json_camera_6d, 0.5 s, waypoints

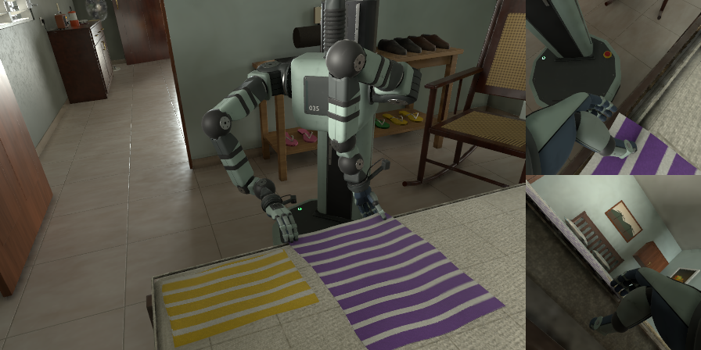R 79 182 1038, 26 94 -23, 17 -27 -95, 60, tips 12 3 104, 18 76 105, 3 75 105, -10 76 102. L 350 128 1098, 49 85 -20, -4 -20 -98, 58, tips 13 -5 105, 18 -75 106, 3 -75 105, -11 -76 102. Camera 636, -7 -88 -47
{"right": {"position": [0.079, 0.182, 1.038], "rotation": [0.951, -0.208, 0.227, 0.167, -0.274, -0.947], "gripper": 0.060, "thumb": [0.012, 0.003, 0.104], "index": [0.018, 0.076, 0.105], "middle": [0.003, 0.075, 0.105], "ring": [-0.010, 0.076, 0.102]}, "left": {"position": [0.350, 0.128, 1.098], "rotation": [0.870, -0.490, 0.062, -0.043, -0.201, -0.979], "gripper": 0.058, "thumb": [0.013, -0.005, 0.105], "index": [0.018, -0.075, 0.106], "middle": [0.003, -0.075, 0.105], "ring": [-0.011, -0.076, 0.102]}}

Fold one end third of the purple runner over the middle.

{"right": {"position": [0.077, 0.172, 1.031], "rotation": [0.951, -0.207, 0.227, 0.137, -0.375, -0.917], "gripper": 0.060, "thumb": [0.013, 0.003, 0.104], "index": [0.018, 0.076, 0.105], "middle": [0.003, 0.076, 0.105], "ring": [-0.010, 0.076, 0.102]}, "left": {"position": [0.339, 0.120, 1.093], "rotation": [0.870, -0.490, 0.054, -0.099, -0.282, -0.954], "gripper": 0.058, "thumb": [0.012, -0.004, 0.105], "index": [0.018, -0.075, 0.106], "middle": [0.003, -0.076, 0.105], "ring": [-0.011, -0.076, 0.102]}}
